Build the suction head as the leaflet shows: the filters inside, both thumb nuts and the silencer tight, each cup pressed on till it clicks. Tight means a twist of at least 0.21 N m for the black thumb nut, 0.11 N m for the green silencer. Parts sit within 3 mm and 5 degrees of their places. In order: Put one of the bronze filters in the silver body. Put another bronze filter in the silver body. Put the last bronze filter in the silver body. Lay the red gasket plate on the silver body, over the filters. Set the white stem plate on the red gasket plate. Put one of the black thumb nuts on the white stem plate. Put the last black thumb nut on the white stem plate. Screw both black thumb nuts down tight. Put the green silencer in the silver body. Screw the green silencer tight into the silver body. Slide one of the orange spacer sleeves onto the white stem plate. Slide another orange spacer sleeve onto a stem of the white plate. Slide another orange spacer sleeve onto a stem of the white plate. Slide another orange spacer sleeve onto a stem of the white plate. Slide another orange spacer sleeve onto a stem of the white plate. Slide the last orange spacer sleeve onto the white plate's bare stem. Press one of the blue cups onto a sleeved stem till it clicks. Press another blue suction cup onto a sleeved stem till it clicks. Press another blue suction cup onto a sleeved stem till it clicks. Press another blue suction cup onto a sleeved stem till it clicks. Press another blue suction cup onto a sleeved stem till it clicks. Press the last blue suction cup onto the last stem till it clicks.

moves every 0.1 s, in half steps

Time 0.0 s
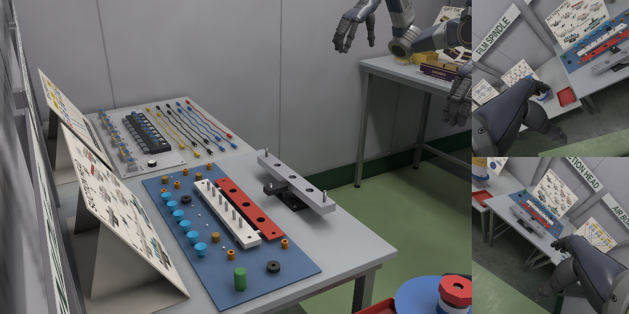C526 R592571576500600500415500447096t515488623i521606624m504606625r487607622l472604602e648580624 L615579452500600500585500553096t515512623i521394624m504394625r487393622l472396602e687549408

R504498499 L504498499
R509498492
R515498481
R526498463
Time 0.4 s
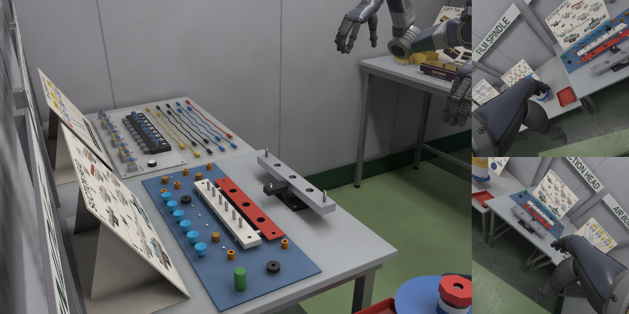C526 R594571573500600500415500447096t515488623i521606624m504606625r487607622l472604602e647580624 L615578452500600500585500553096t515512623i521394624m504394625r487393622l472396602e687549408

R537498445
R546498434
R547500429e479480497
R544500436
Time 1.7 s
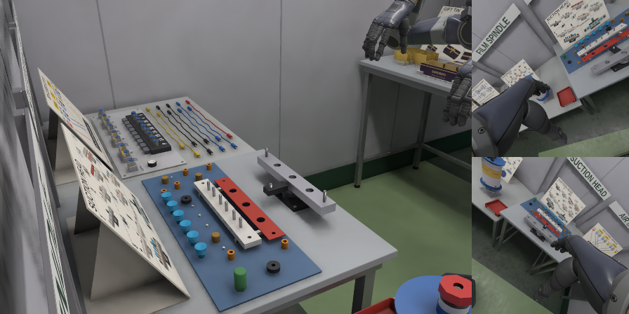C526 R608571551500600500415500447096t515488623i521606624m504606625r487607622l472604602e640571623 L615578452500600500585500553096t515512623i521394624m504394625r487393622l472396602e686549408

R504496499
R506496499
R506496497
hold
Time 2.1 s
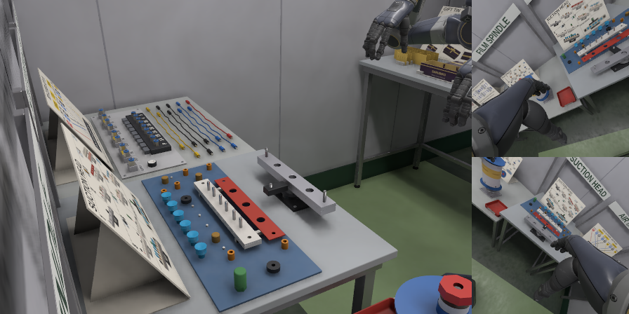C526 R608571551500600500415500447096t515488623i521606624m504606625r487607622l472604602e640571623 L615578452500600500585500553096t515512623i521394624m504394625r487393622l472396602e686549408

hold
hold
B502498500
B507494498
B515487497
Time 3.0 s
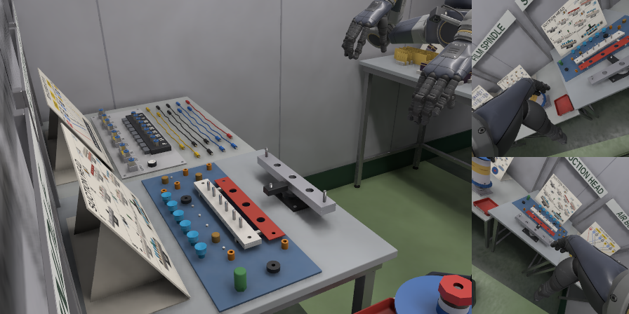C526 R591571555500600500414500448096t515488623i521606624m504606625r487607622l472604602e624570627 L596579456500600500586500552096t515512623i521394624m504394625r487393622l472396602e667550412

B545462491
B548459490
B550456489
R502500502 B550455489
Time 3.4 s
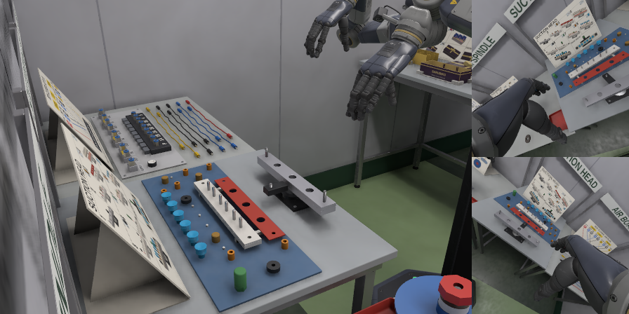C526 R565571563500600500413500451096t515488623i521606624m504606625r487607622l472604602e600570635 L567579464500600500587500549096t515512623i521394624m504394625r487393622l472396602e636550418

B551456489
B550457489
B547459490
B544462491
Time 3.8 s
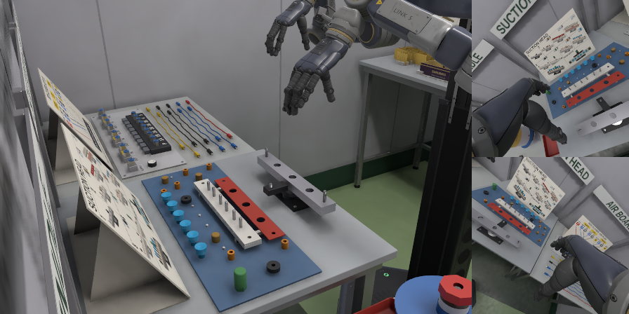C526 R538571574501600500411500454096t515488623i521606624m504606625r487607622l472604602e576571643 L536579475501600500589500546096t515512623i521394624m504394625r487393622l472396602e604549425

B540465491
B535470492
B529475494
B522481496
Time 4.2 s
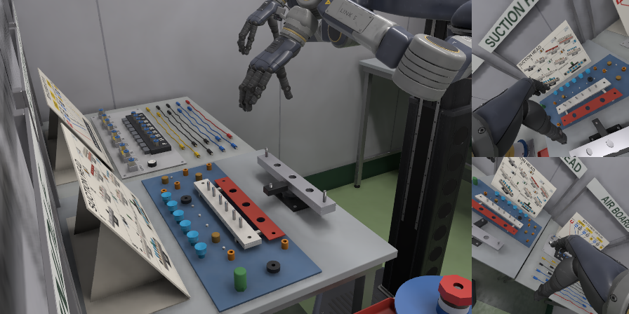C526 R518571581501600499410500456096t515488623i521606624m504606625r487607622l472604602e558570650 L514579482501600500590500544096t515512623i521394624m504394625r487393622l472396602e581549431

B515487497
B507494498
hold
hold
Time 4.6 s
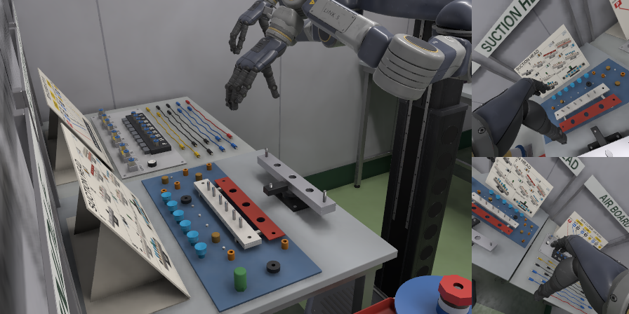C526 R514571583501600500410500456096t515488623i521606624m504606625r487607622l472604602e554570652 L509578484500600500590500543096t515512623i521394624m504394625r487393622l472396602e576549432

hold
hold
hold
hold
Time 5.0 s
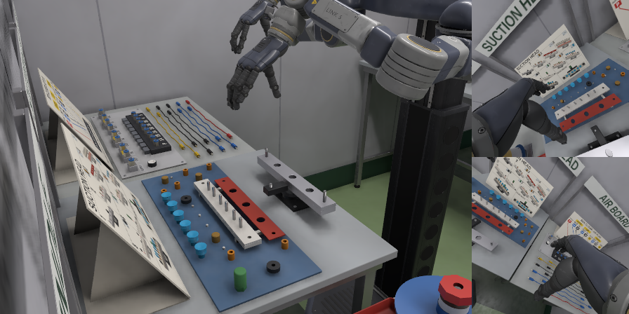C526 R514571583500600500410500456096t515488623i521606624m504606625r487607622l472604602e554571652 L509578484500600500590500543096t515512623i521394624m504394625r487393622l472396602e576549433

hold
hold
hold
Lr500502501
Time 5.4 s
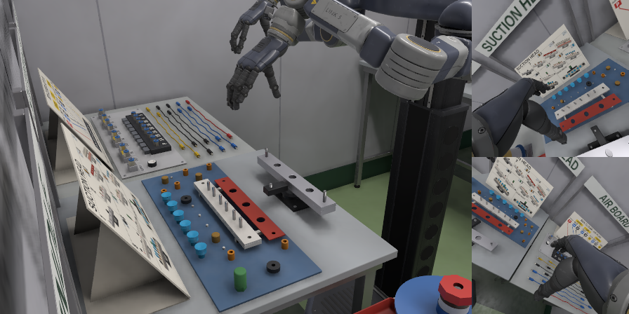C526 R514571583500600500410500456096t515488623i521606624m504606625r487607622l472604602e554571652 L510578484500600500590500543096t515512623i521394624m504394625r487393622l472396602e576549433

Li501500500m501500500r500525500l501510505
Li502500500m502500500r501555484l504540505
Li502500500r502559458l507562483
Lr502538446l506552456
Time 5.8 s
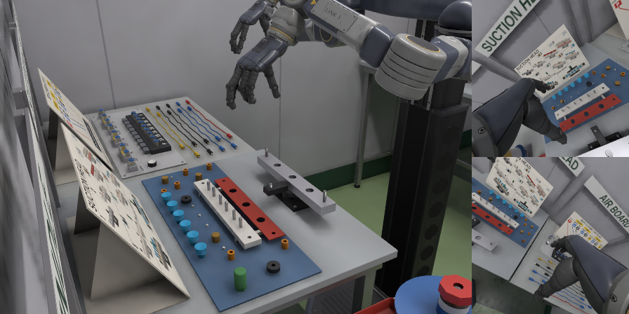C526 R514571583500600500410500456096t515488623i521606624m504606625r487607622l472604602e554571652 L509578484500600500590500543096t515512623i523395624m506394625r488448605l476438606e576549433

Lr502512463l503524456
Ll500502474
Lr500500496l500499494
Ll501500498
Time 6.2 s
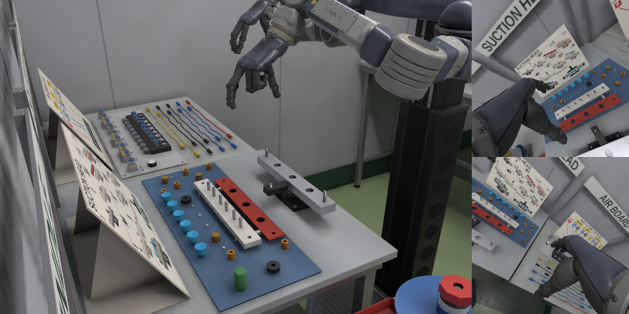C526 R514571583500600500410500456096t515488623i521606624m504606625r487607622l472604602e554571652 L509578484500600500590500543096t515512623i523394624m506394625r490460567l478461562e576549433

Rr500498500 Ll501500498
Ri501500500m501500500r500475500l501490505
Ri502500500m502500500r501445484l504460505
Ri502500500r502441459l507438483
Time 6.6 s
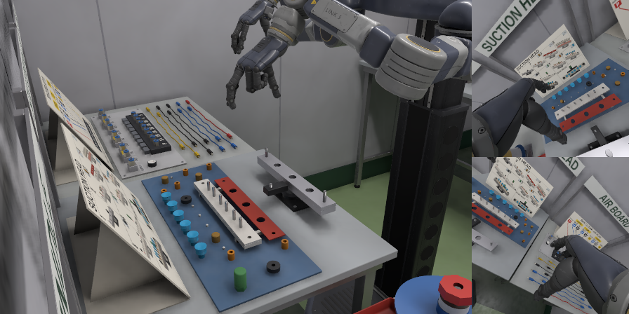C526 R514571583500600500410500456096t515488623i522605624m505606625r488564614l474577610e554571652 L509578484500600500590500543096t515512623i523394624m506394625r490460566l479461560e576549433

Rr502462446l506448456
Rr501488462l503476456
Rl500498474
Rl500501494
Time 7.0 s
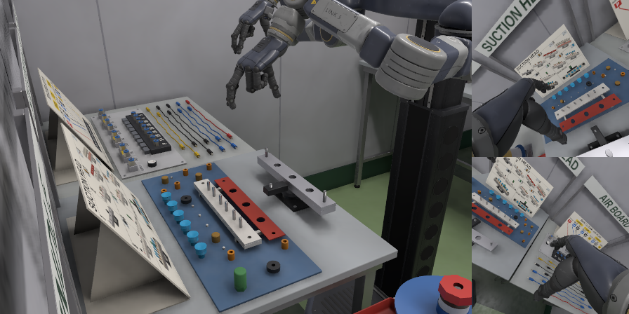C526 R514571583500600500410500456096t515488623i523606624m506606625r489540567l478539562e554571652 L509578484500600500590500543096t515512623i523394624m506394625r490460566l479461560e576549433

R501502496t500505501i501492501m500495500r501500499l500501497 L502502498t500495501i501508501m500505500
R494512487t500512501i500485501m500488500 L494516491500498500500t500488501i501515501m500512500
R481526473t500512501i500486501m500488500 L486534480500494500500t500488501i500514501m500512500
R466546457t500513500i500489500m500488500l501500499 L476556466500490500500t500487500i500511500m500512500
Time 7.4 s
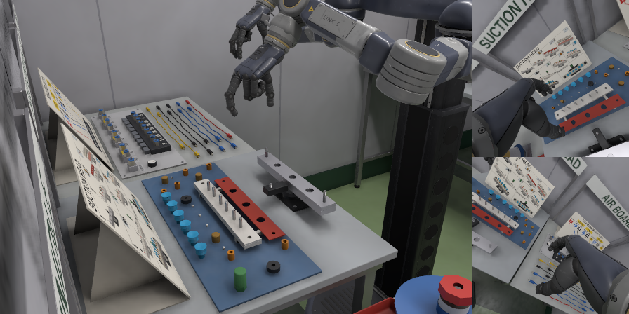C526 R511575579501600500410500456078t515500624i523591626m506595625r490540566l478539560e551572650 L507584481500600500589500546078t515500624i524409626m506406625r490460566l479461560e576552432

R458562444t500512500i500489500m500488500 L468574455500486500500t500488500i500511500m500512500
R453570437t500513500i500490500m500488500 L465584451500480502500t500487500i500511500m500512500e503540493
R453572435t500513500i500489500m501488500 L465588451500478502500t500487500i500511500m500512500
R453572435t500511500i500488500m501488500e458526467 L465588451500478502500t500489500i500511500m500512500
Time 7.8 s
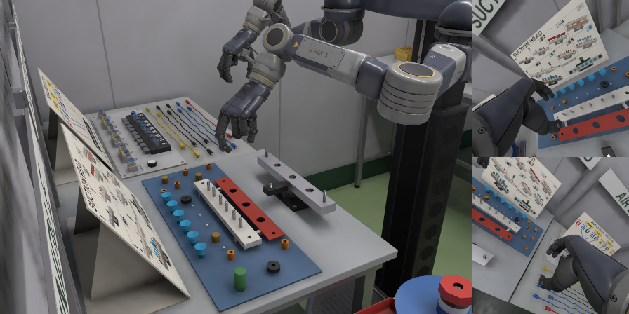C526 R500591565501600500410501456048t515515624i523577626m506579625r490540566l479539560e542578644 L498603471501600500581499559048t515485624i524423626m506421625r490460566l479461560e576561431

R453570435t500510500i500495500m500489500 L466588453500476502500t500490500i500506500m500511500
R451572437t500502500i500495500m500495500 L466588453500474500500t500498500i500505500m500505500e487536516
R451574437t500502500m500497500 L466588453498474500500t500498500m500503500e487534518
R451574437m500498500 L466588455498476502500i500503500e484536523
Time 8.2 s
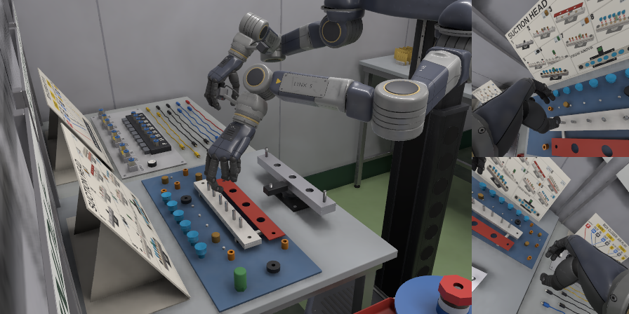C526 R488608552501600500410501456035t515521624i523571626m507571625r490540566l479539560e533583635 L490623460501600500568500573035t515479624i524430626m506429625r490460566l479461560e574569434

R451574437t501510498i500494498m500494498r500500498l500500498 L469586459500478502500t500490498i499505498m500506498r500500498l500499498
R451574437t500503499i500498499m500498499r499500500l500500499 L474576464500482502500t500497500i500501500m500502500r500500499l500500499
R453576437t499500500i500501500m500501500l500500501 L481564473500486502500i500498500m501499500r500500501
R453576439t499497501r500500501l500500501e475526445 L489546484498490502500t500503501r500500501l500500501
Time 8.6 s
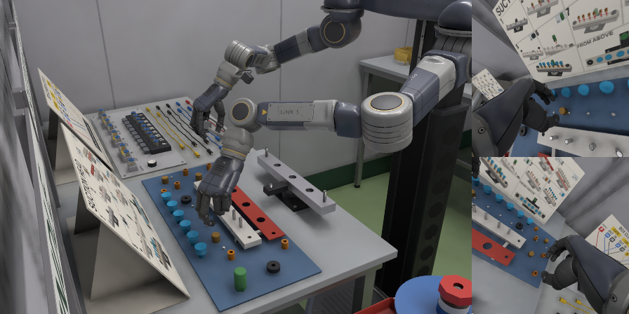C526 R477625538501600500410501456030t515524624i523569625m506569625r490540566l479539560e526590624 L484639453500600500559499581030t515475624i524431625m506430625r490460566l479461559e571577439

R456574443e477522447 L497528492498492502500
R461568452e482520452 L502512498
R471558462e487518462
R482540477498502502500 L502496500500500500500
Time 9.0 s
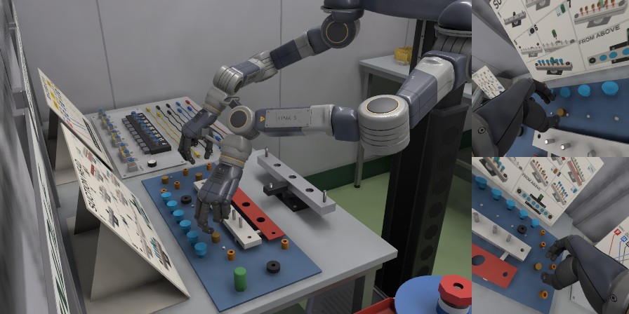C526 R470639528501600500410501456032t515523624i523570625m506570625r490540566l479539560e522594614 L484642453500600500557500582032t515476624i524430625m507429625r490460566l479461560e571579441

R490526488
R497512496
hold
hold
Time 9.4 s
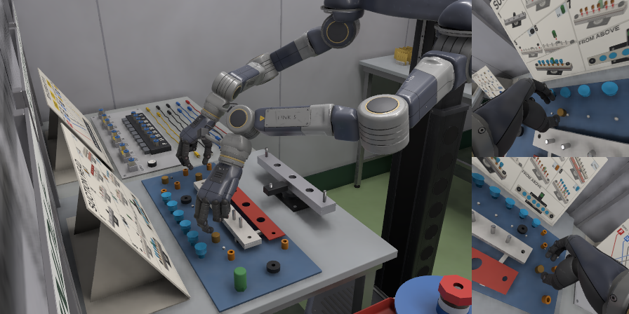C526 R469641527500600500410500457032t515523624i523570625m506570625r490540566l479539560e522596612 L484641453500600500557500582032t515476624i524430625m507429625r490460566l479461560e571579441

R502498500
hold
hold
L504498499
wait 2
R502500500
R504510501
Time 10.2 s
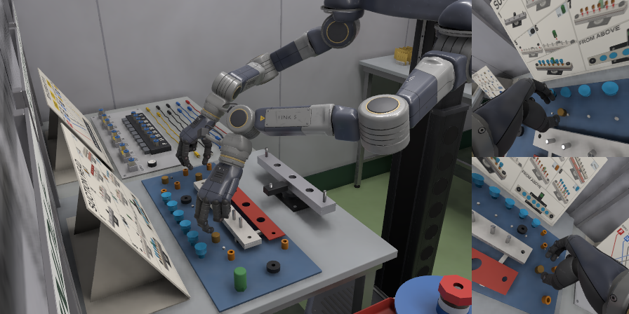C526 R468642527500600500410500457032t515523624i523570625m506570625r490540566l479539560e522596612 L484641453500600500557500582032t515476624i524430625m507429625r490460566l479461560e571579441

R507522503
R507530505
R505532505
R504526501
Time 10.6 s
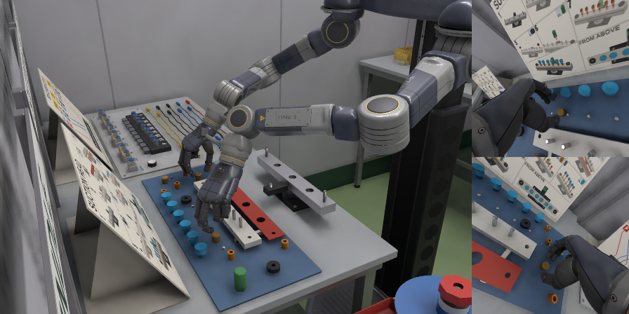C526 R469648528500600500410500457032t515523624i523570625m506570625r490540566l479539560e525599613 L484641453500600500557500582032t515476624i524430625m507429625r490460566l479461560e571579441

R502518502
hold
hold
hold
Rt500505500i500496500m500496500
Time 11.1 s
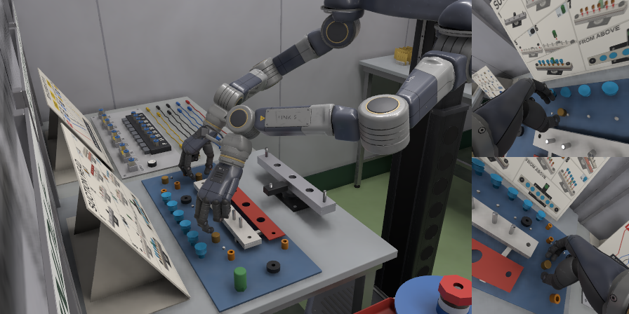C526 R469650528500600500410500457031t515524624i523570625m506570625r490540566l479539560e526601612 L484641453500600500557500582032t515476624i524430625m507429625r490460566l479461560e571579441

hold
Rt500505500i500495500m500496500
Rt500504500i500495500m500496500
Rt500504500i500495500m500496500
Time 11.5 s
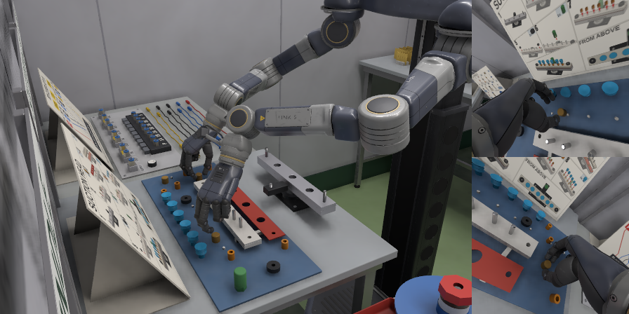C526 R469650528500600500410500457019t515530624i524563625m506565625r490540566l479539560e526601612 L484641453500600500557500582032t515476624i524430625m507429625r490460566l479461560e571579441

Rt500504500i500495500m500496500
Rt500504500i500495500m500496500
Rt500499500i500500499m500496500
Ri500501500m500495500
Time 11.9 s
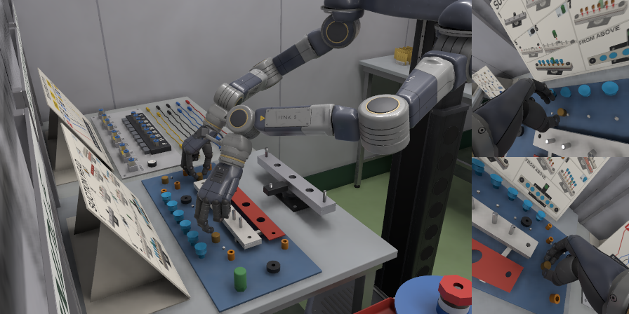C526 R469650528500600500410500457015t515530625i524561625m506560625r490540566l479539560e526601612 L484641453500600500557500582032t515476624i524430625m507429625r490460566l479461560e571579441

Rt500505499i500497500m500499500
Rt501512497i499494499m500499499r500500498l500500498
Rr500500497l501500497
R506490499i499494498m500497498
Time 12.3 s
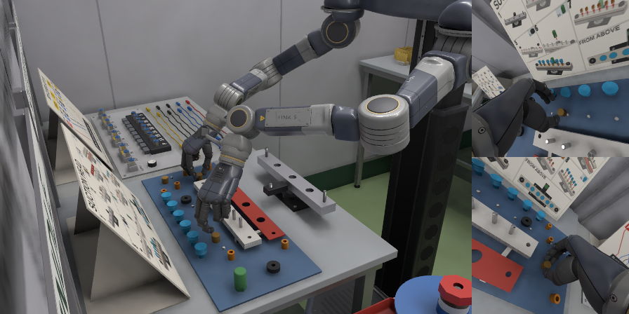C526 R469650528500600500410500457013t514533624i524561626m507561625r490540564l479539557e526601612 L484641453500600500557500582032t515476624i524430625m507429625r490460566l479461560e571579441

R510472496t502510497i499493498m499496498r500500497l501501497e490486500
R529458489r500500497e488484500
R559452478t502510497r500500497l500500498e491492493
R584454468t502510497i498492497r500500497l500500498e494500487
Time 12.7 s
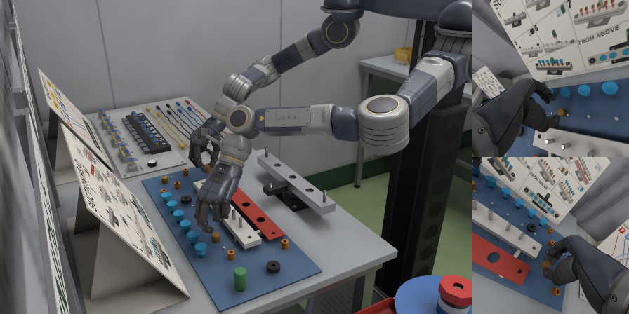C526 R478641525500600500410500457012t515533624i524561626m506560625r490540561l479540555e524599613 L484641453500600500557500582032t515476624i524430625m507429625r490460566l479461560e571579441

R597460461t502511497m500496498l500500498e492504477
R603470458t502513496i498491497m500495498r500501497l500501498e488506467
R604476458t502514496l500501498e487508458
R605480460e487510447
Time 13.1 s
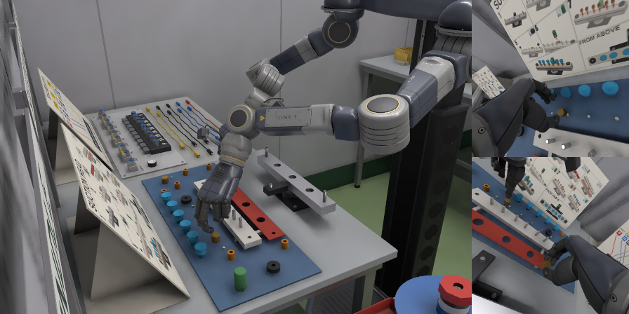C526 R500635516500600499410500457012t515533624i524561626m506559624r491541558l479541552e522600606 L484641453500600500557500582032t515476624i524430625m507429625r490460566l479461560e571579441

R605482460i498490497r499501499l500501499e488512439
R607486460l500501499e488512429
R606490458e492512418
R597496461r500501499e499514419
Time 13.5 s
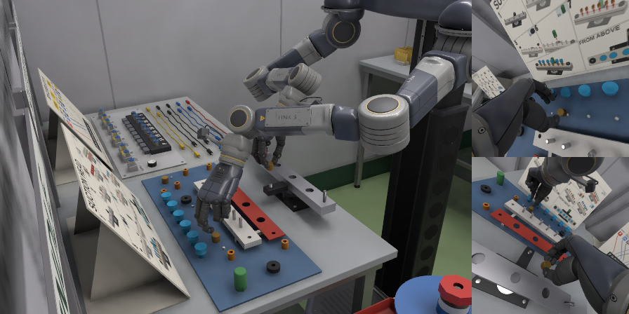C526 R523632507500600500410500457012t515533624i524561626m506559624r490541557l478542551e520603591 L484641453500600500557500582032t515476624i524430625m507429625r490460566l479461560e571579441

R584500468e504512426
R565508477
R540512485 L502498502
R521512494
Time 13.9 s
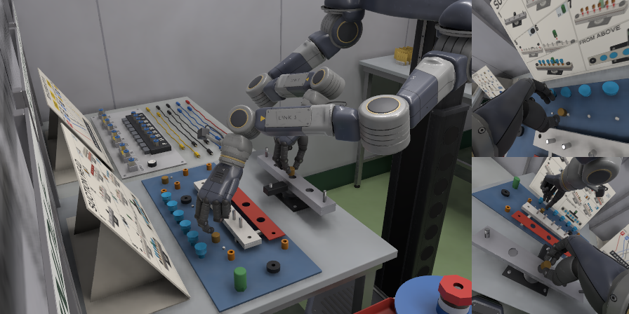C526 R535634502500600500410500457012t515533624i524561626m506559624r490542556l478542551e521605579 L484641453500600500557500582032t515476624i524430625m507429625r490460566l479461560e571579441

hold
hold
R500498500
hold
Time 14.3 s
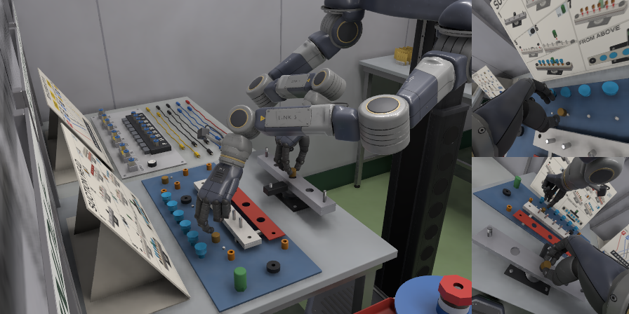C526 R535635502500600500410500457012t515533624i524561626m506559624r490542556l478542551e522606579 L484641453500600500557500582032t515476624i524430625m507429625r490460566l479461560e571579441

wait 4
R500500502
hold
hold
R502500502t501513496m500496499r500501499
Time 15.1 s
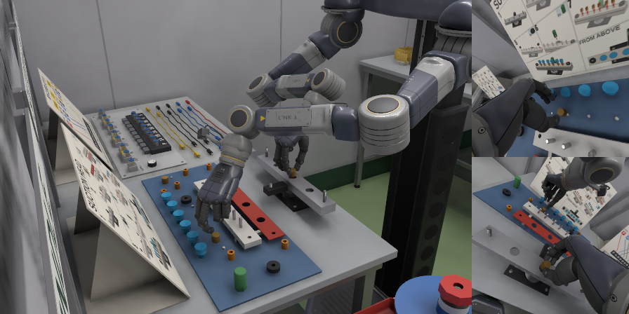C526 R535635502500600500410500457012t515533624i524561626m506559624r490542556l478542551e522606579 L484641453500600500557500582032t515476624i524430625m507429625r490460566l479461560e571579441

hold
L502500502
R503502504 L502510502
R501504508 L503522504
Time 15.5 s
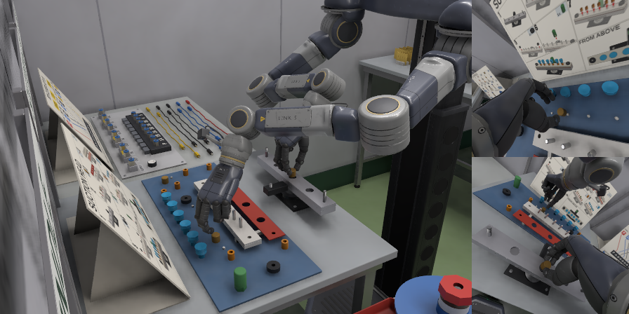C526 R535635502500600500410500457012t514533624i524561626m506559625r490543556l478542551e522606579 L484642453500600500557500582032t515476624i524430625m507429625r490460566l479461560e571580441

R501506506 L503530504
R502506502 L502532502e497510509
R502508502 L502526502
R502508502 L502516502
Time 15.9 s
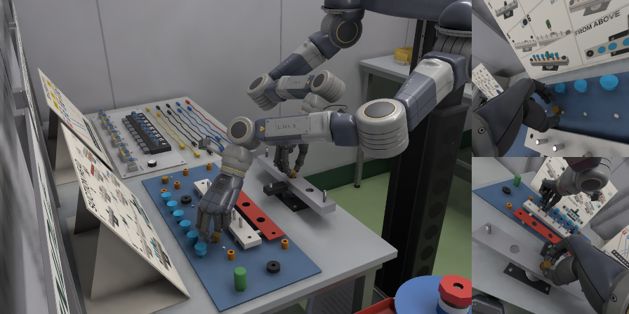C526 R535636503500600500410500457012t514533624i524561626m506559625r490543556l478542551e522607581 L484649453500600500557500582032t515476624i524430625m507429625r490460566l479461560e570582443

L502508502
hold
hold
hold
